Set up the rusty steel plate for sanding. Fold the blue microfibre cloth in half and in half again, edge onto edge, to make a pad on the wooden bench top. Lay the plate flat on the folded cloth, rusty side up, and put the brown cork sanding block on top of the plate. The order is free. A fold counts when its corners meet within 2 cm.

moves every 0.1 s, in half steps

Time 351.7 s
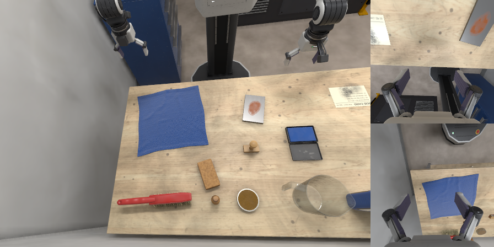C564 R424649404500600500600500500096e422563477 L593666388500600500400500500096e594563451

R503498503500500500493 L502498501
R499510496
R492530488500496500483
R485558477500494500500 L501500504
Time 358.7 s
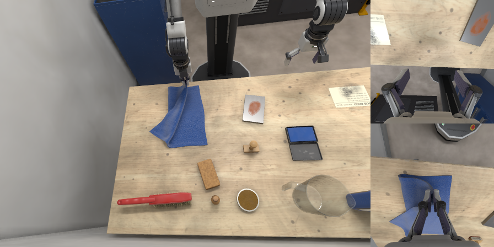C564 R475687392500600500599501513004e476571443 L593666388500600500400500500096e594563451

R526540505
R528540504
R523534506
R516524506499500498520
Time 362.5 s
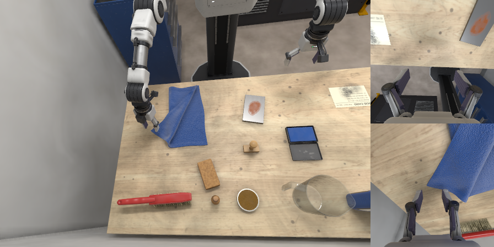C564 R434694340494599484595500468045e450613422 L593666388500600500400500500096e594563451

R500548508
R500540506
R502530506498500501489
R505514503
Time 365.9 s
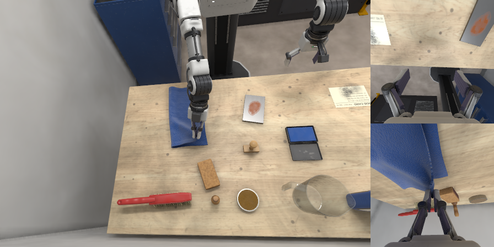C564 R486687325486586451597502476005e485606423 L594666388500600500400500500096e594563451

hold
hold
hold
R505518496498500501500
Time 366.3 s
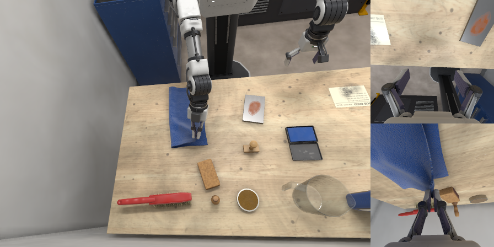C564 R486687325486586451597502476005e485606423 L594666388500600500400500500096e594563451

R514538490496500501500
R518546489
R514536490496498501519
R507520496
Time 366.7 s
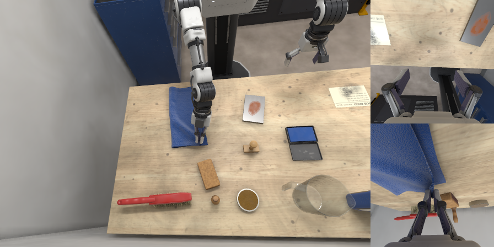C564 R488695322486585449597503477009e486614421 L594666388500600500400500500096e594563451

R504512501498500501540 L499498504
R503506503498500501531
R501500504
R495476506
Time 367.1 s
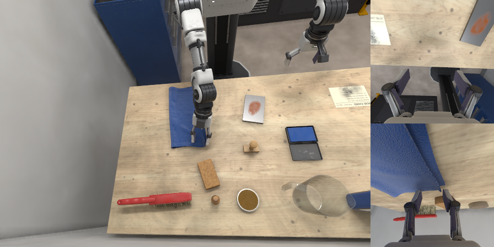C564 R489696322485585449597503477048e487616421 L594666388500600500400500500096e594563451

R488450510499502498500
R481434526503508495500
R477442544504516493500
R478460561507526488500
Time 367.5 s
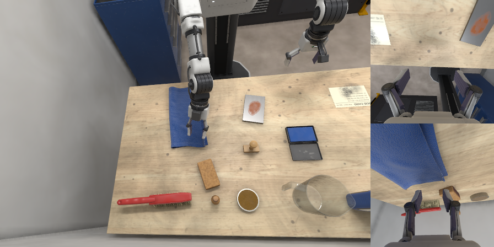C564 R486685327485586450595500470048e486605424 L594666388500600500400500500096e594563451

R480484568508532485500
R482498574510536485500
R482502574512536484503
R483502576511536482500
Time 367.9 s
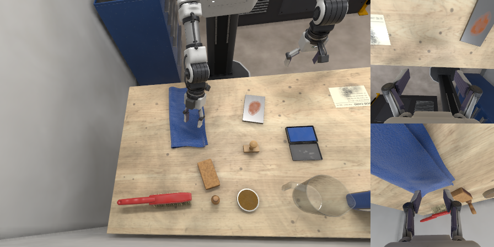C564 R482684341484590459586492449051e486593429 L594666388500600500400500500096e594563451

R483502576511536482500
R483502578510536485500
R483502576510536485500
R483504576511536482500
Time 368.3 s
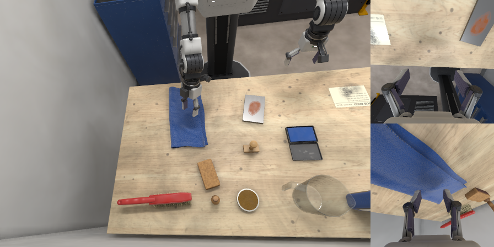C564 R479685355486594468570487429051e485585434 L594666388500600500400500500096e594563451

R483504576511536482500
R484502575511536482500
R483502576512538484500
R484504575512538484500
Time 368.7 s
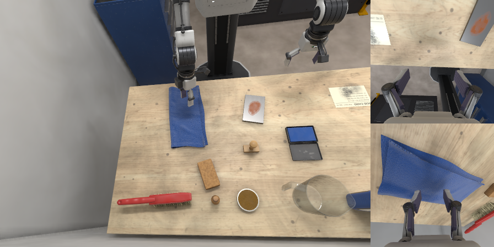C564 R476685369490597478549485414051e482578438 L594666388500600500400500500096e594563451

R484504575510536485503
R484508575510536483500
R484510573510536483500
R484518575510532485500
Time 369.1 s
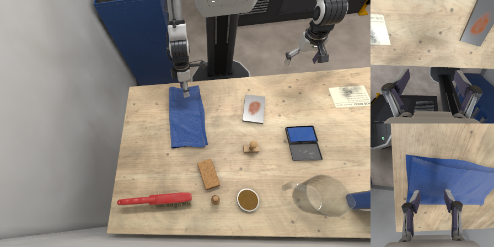C564 R473687383497599485525486404054e476573442 L594666388500600500400500500096e594563451

R483520572509528487500
R488520560507520490500
R491514542504516493500
R496508522503508497500
